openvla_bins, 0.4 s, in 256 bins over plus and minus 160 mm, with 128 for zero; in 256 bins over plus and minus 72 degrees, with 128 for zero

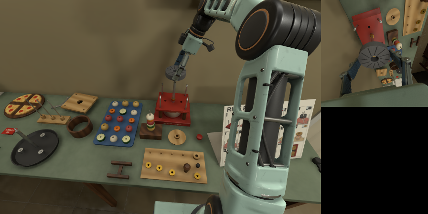R 76 -174 706, -35 63 69, -10 71 -70, 100. Base. Head 4 46. Camera 706, 0 -69 -72

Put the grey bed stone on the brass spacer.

129 136 136 128 128 128 161 128 128 128 128 128
